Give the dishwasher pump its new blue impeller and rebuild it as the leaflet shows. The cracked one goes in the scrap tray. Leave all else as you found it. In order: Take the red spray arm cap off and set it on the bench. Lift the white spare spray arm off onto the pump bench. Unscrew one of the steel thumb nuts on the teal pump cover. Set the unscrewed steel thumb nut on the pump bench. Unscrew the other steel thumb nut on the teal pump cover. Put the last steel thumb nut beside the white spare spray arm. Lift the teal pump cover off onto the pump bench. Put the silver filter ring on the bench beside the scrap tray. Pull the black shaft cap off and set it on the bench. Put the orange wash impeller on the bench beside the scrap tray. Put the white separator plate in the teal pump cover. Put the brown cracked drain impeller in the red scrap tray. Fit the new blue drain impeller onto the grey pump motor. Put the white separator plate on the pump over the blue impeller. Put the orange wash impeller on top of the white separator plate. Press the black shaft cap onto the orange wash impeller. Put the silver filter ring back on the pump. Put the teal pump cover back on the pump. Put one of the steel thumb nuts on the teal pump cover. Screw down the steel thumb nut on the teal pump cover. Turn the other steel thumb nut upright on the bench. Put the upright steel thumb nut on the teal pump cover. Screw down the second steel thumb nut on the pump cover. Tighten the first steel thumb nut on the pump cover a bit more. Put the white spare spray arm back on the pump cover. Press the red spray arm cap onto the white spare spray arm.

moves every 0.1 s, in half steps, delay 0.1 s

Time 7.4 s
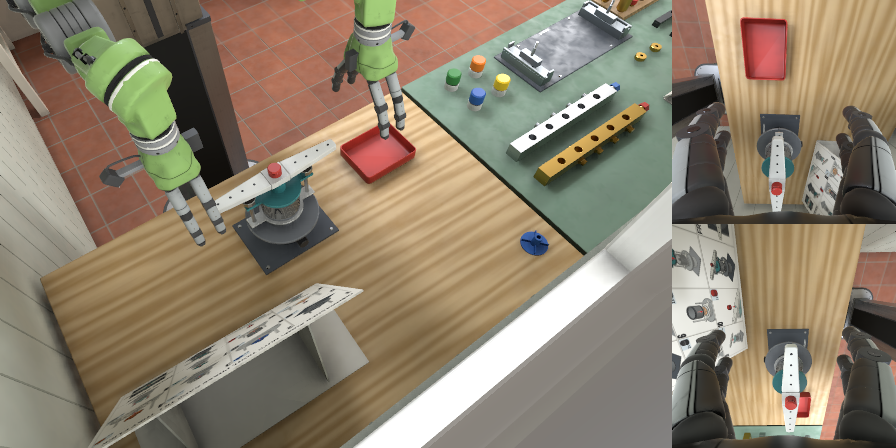C559 R436657354500600500441500581126t518426647i518574647m482574647r482426647e391621412 L510657408500600499557500418126t518574647i518426647m482426647r482574647e469620468

hold
hold
hold
hold
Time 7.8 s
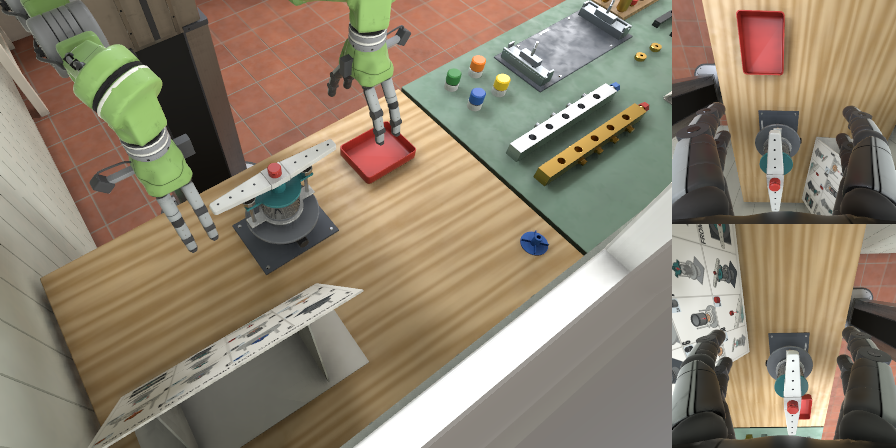C559 R435657353500600499442500581126t518426647i518574647m482574647r482426647e390621411 L509657407499600499557500418126t518574647i518426647m482426647r482574647e469620467

hold
hold
hold
hold
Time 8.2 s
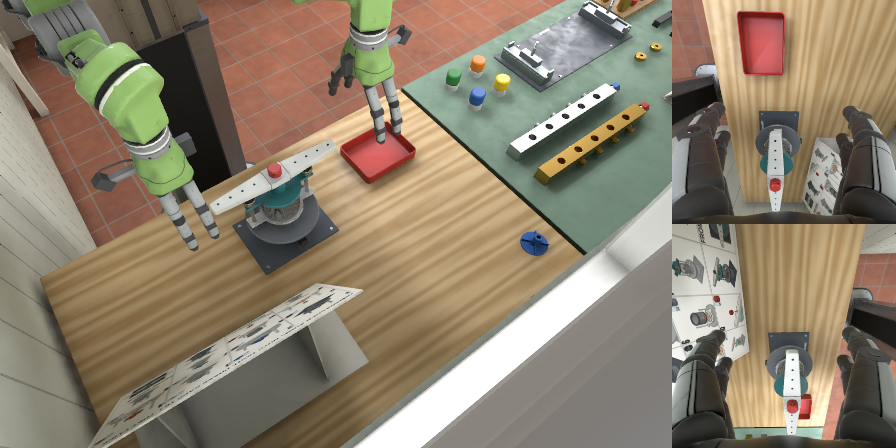C559 R435657353500600499442500581126t518426647i518574647m482574647r482426647e390621411 L509657407499600499557500418126t518574647i518426647m482426647r482574647e469620467

hold
hold
E508502
E530506
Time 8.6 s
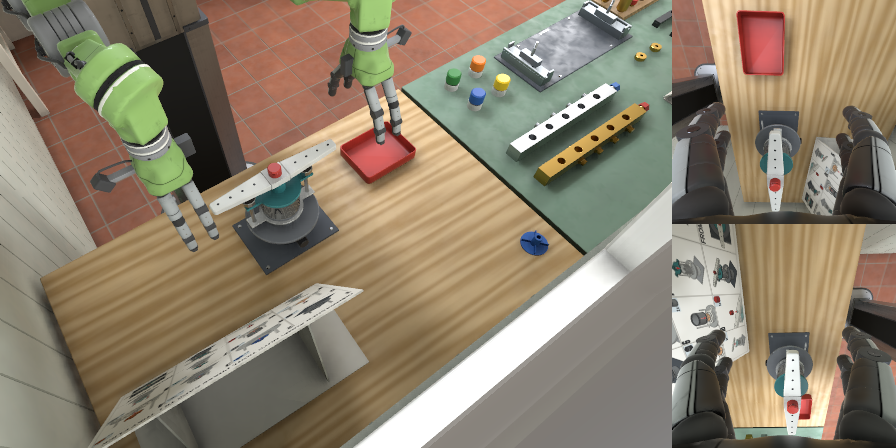C559 R435657353500600499442500581126t518426647i518574647m482574647r482426647e390621411 L509657407499600499557500418126t518574647i518426647m482426647r482574647e469620467

E562513
E595520
E621526
E634529
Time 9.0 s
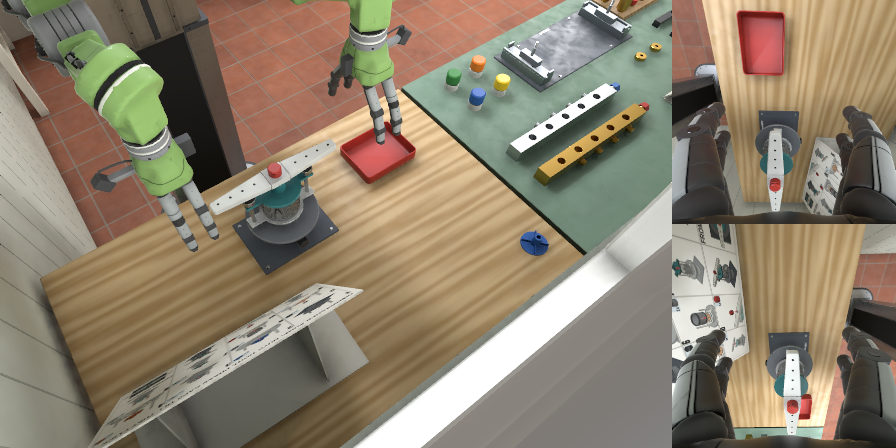C559 R435657353500600499442500581126t518426647i518574647m482574647r482426647e390621411 L509657407500600499557500418126t518574647i518426647m482426647r482574647e469620467

E632528
E615524
E583518
hold
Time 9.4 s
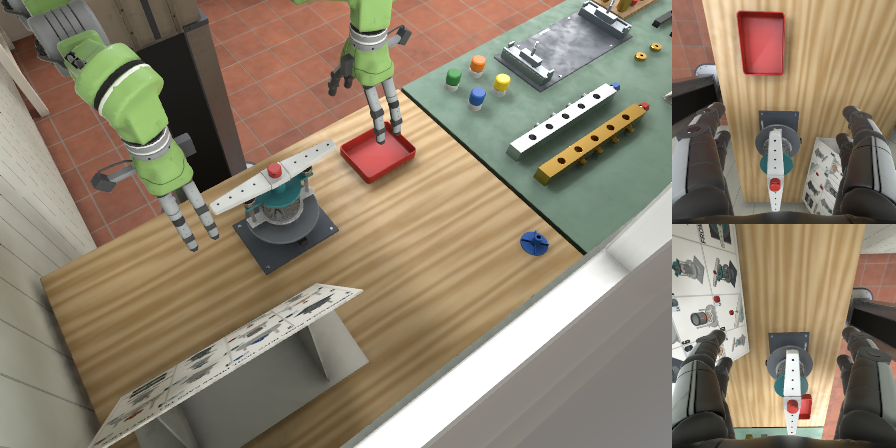C559 R435657353500600499442500581126t518426647i518574647m482574647r482426647e390621411 L509657407499600499557500418126t518574647i518426647m482426647r482574647e469620467

hold
hold
hold
hold
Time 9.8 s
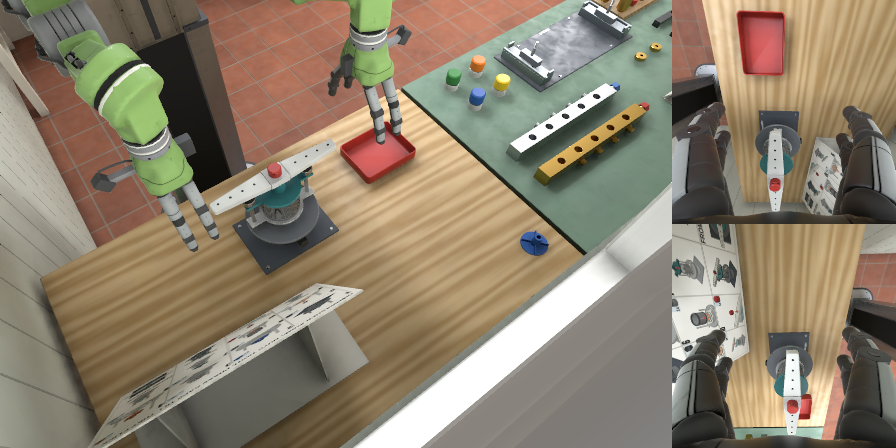C559 R435657353500600499442500581126t518426647i518574647m482574647r482426647e390621411 L509657407499600499557500418126t518574647i518426647m482426647r482574647e469620467

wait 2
R523498523501500498500t500504500i500496500m500496500r500504500
R551502546502500497500t500510500i500490500m500490500r500510500
R571504562502500497500t500512500i500489500m500489500r500511500e526506516
R580506571503500495500t500510500i500489500m500489500r500511500e529502518
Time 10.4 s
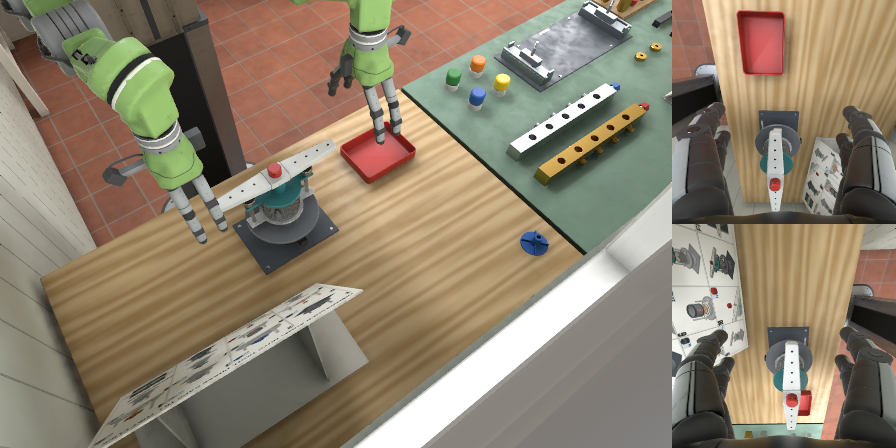C559 R442658359501600501442500581117t518433647i518566647m482566647r482434647e393622413 L509657407500600499557500418126t518574647i518426647m482426647r482574647e469620467

R585504574503500495500t500507500i500489500m500489500r500511500e531494519
R586504572503500495500t500505500i500489500m500489500r500511500e533494516
R584504571503500492500t500505500i500489500m500489500r500511500e537496514
R578508569505500493500t500506500i500489500m500489500r500511500e533502516
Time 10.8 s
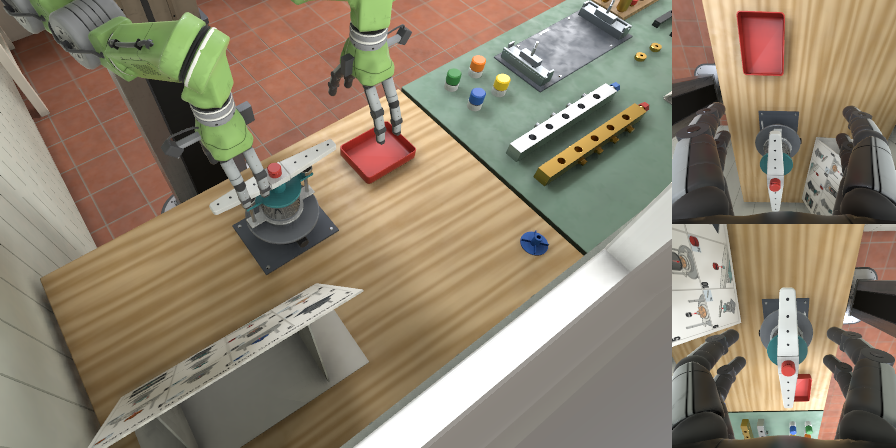C559 R460659374503600503442500581094t518443647i518553647m482553647r482447647e400621417 L510657407500600499557500418126t518574647i518426647m482426647r482574647e469620467

R565516558503500495500t500507500i500489500m500489500r500511500
R549526544t500508500i500489500m500489500r500511500
R527536524501500496500t500509500i500489500m500489500r500511500
R507542507t500509500i500488500m500488500r500512500
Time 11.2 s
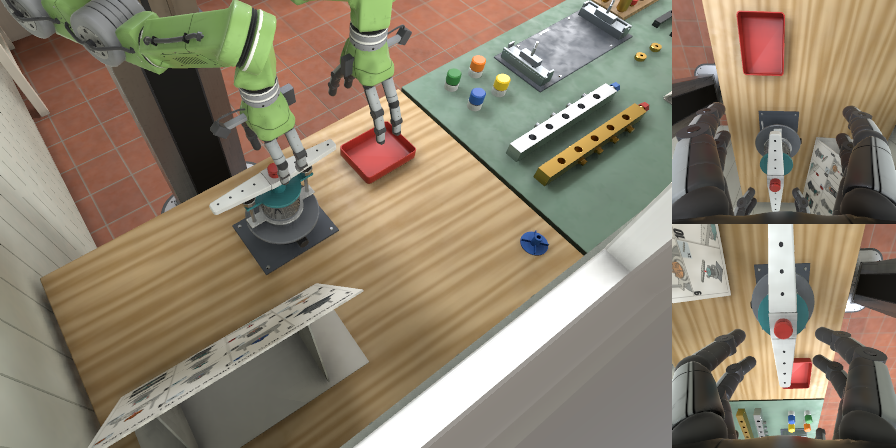C559 R474663385505600504442500581072t518452647i518540647m482540647r482460647e405624420 L510657407499600499557500418126t518574647i518426647m482426647r482574647e469620467

R497530500t500509500i500489500m500489500r500511500
Rt500509500i500494500m500494500r500506500
Rt500512500i500496500m500496500r500504500
Rt500504499i500492498m500492498r500508498
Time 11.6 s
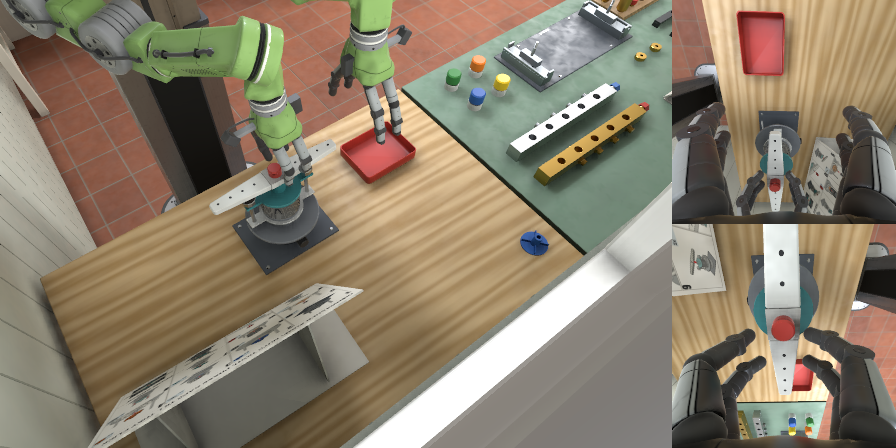C559 R474669385507600504442500581050t518464647i518529647m482529647r482471647e405627420 L509657407499600499557500418126t518574647i518426647m482426647r482574647e469620467

R497498500t500517495i500473491m500473491r500527491
Rt500504500i500501500m500501500r500499500
R497500500t500511498i500491497m500491497r500509497
R497500498t500496502i500512503m500514504r500486504
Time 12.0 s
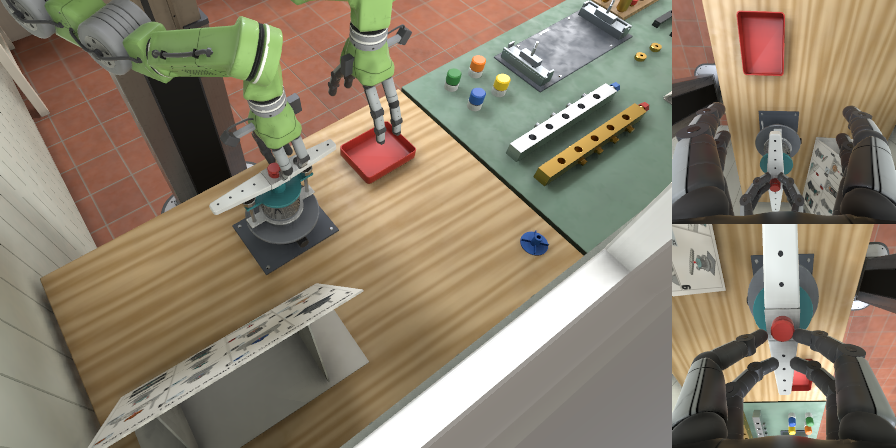C559 R474669386507600504442500581028t518476645i518519645m482517644r482483644e405627420 L510657407499600499557500418126t518574647i518426647m482426647r482574647e469620467

Ri500509502
Ri500511502
Ri500504501
Ri500501500
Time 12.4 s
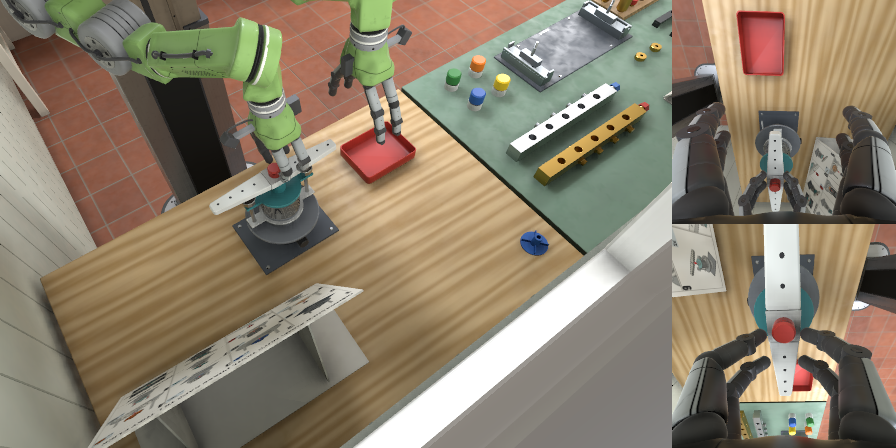C559 R474669385507600504442500581039t518473646i518528647m482526647r482474647e405628420 L510657407499600499557500418126t518574647i518426647m482426647r482574647e469620467

R494500501t500505500i500493500m500494500r500506500
R491502499t500511500i500487500m500488500r500512500
R491502499501502498500t500512500i500487500m500487500r500513500
Rt500506500i500494499m500495499r500505499
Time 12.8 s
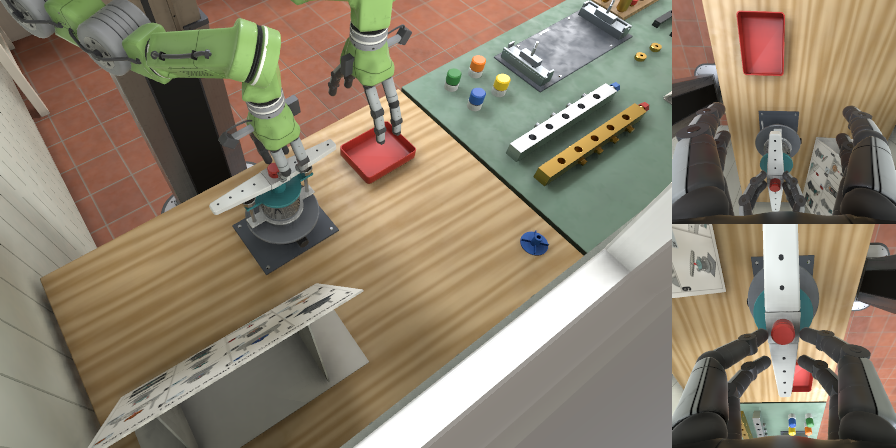C559 R473669385507600504442500581025t518480647i518521647m482520647r482480647e404628420 L510657407499600499557500418126t518574647i518426647m482426647r482574647e469620467

Rt500504498i500494497m500495497r500505497
Rt500509495i500486493m500489494r500511494
Rt500514493i500480491m500483492r500517492
Rt500514494
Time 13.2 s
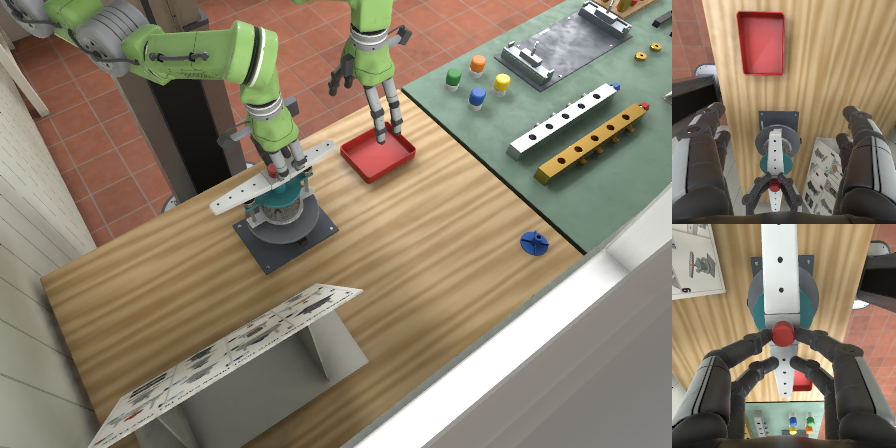C559 R473669385507600505443500582021t518481646i518518646m482509643r482491643e404628420 L510657407499600499557500418126t518574647i518426647m482426647r482574647e469620467

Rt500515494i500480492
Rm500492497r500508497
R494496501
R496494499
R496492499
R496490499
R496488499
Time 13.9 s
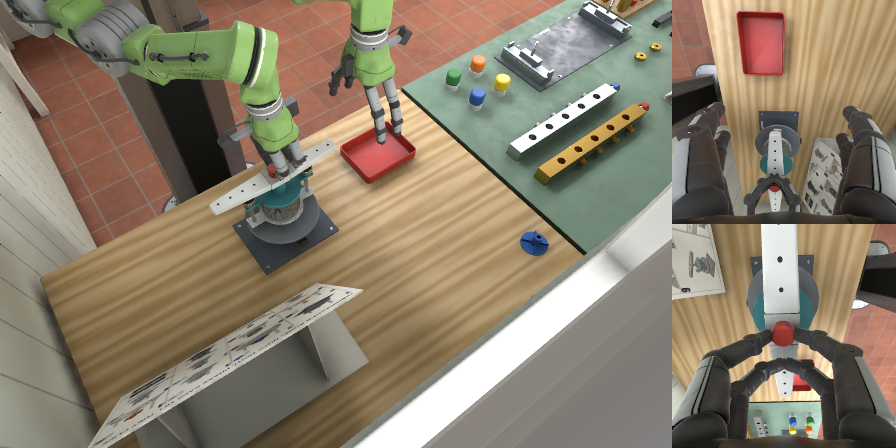C559 R473669385507600505442500582020t518481646i518518646m482506642r482494642e404628420 L510657407499600499557500418126t518574647i518426647m482426647r482574647e469620467

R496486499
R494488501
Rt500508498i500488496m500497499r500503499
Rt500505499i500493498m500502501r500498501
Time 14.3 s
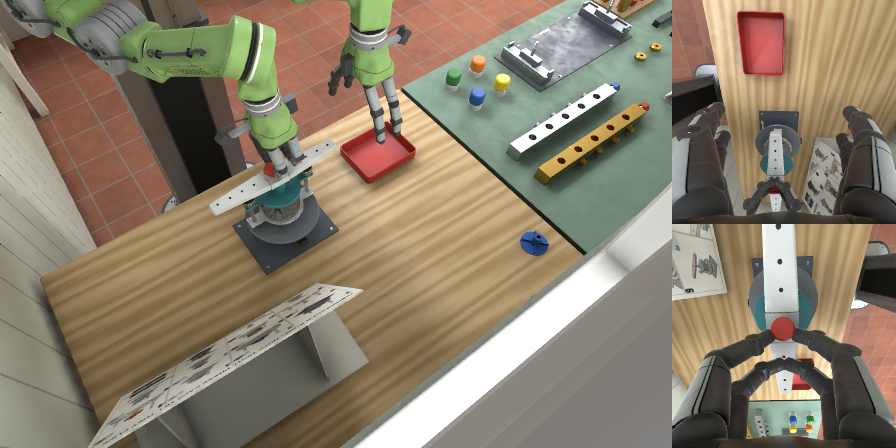C559 R472667385508600505443500582016t518483645i518516645m482506642r482494642e404627420 L509657407500600499557500418126t518574647i518426647m482426647r482574647e469620467

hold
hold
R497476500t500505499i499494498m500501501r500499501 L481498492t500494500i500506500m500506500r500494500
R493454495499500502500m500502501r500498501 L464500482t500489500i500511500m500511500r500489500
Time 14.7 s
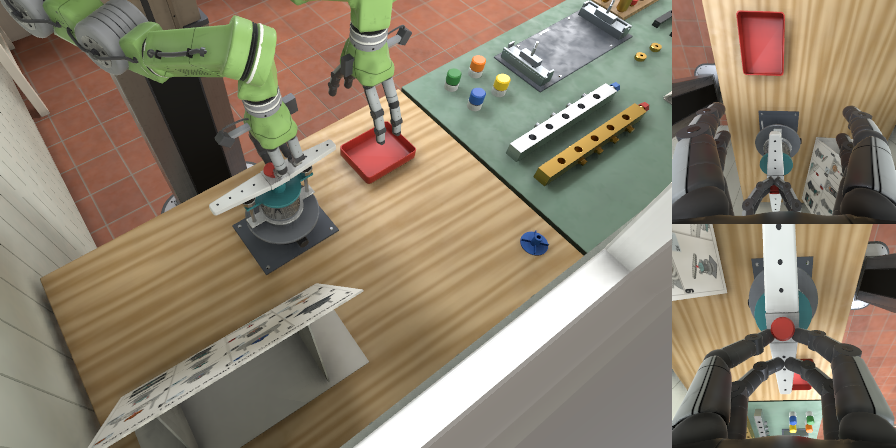C559 R473666384507600505443500582017t518483646i518516646m482508643r482492643e404626420 L508657407499600499557500418126t518573647i518428647m482428647r482572647e468621467

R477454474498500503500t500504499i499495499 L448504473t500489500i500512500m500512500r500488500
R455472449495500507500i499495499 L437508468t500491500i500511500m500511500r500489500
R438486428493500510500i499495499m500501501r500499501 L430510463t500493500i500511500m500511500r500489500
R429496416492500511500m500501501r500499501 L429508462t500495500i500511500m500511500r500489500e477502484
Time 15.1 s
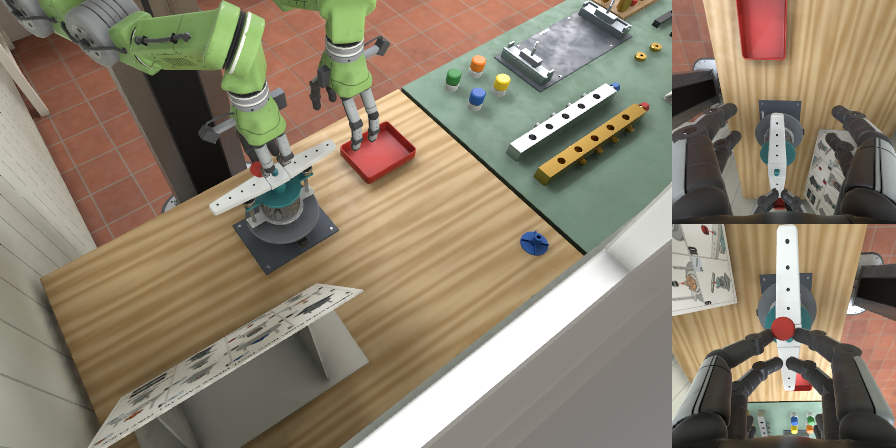C559 R465659375503600502443500582018t518483646i518517647m482510644r482490644e402620416 L496659400500600499557500418100t518559647i518443647m482443647r482557647e464623464

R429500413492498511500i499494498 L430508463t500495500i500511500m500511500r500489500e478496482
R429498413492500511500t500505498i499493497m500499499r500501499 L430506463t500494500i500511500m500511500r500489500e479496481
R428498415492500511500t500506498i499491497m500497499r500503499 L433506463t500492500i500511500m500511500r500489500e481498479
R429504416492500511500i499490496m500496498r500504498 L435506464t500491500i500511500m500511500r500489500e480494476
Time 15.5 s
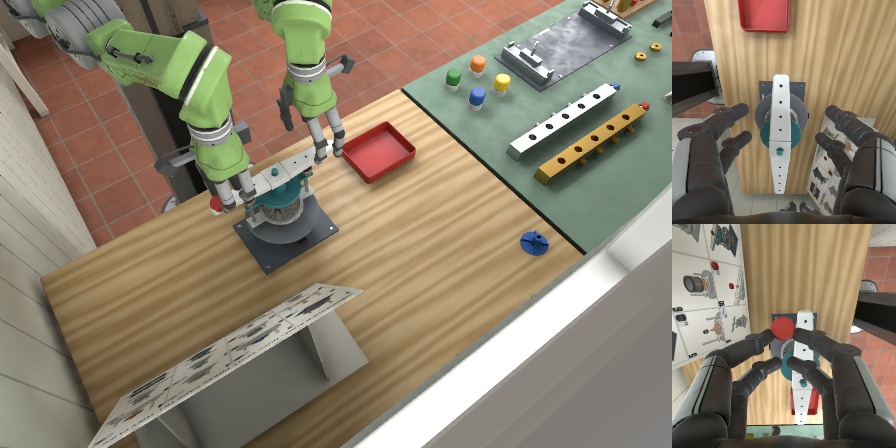C559 R450659355495600497442500582017t518483646i518517646m482509644r482491644e399617410 L482661391500600500557500418079t518551647i518456647m482456647r482544647e459622461

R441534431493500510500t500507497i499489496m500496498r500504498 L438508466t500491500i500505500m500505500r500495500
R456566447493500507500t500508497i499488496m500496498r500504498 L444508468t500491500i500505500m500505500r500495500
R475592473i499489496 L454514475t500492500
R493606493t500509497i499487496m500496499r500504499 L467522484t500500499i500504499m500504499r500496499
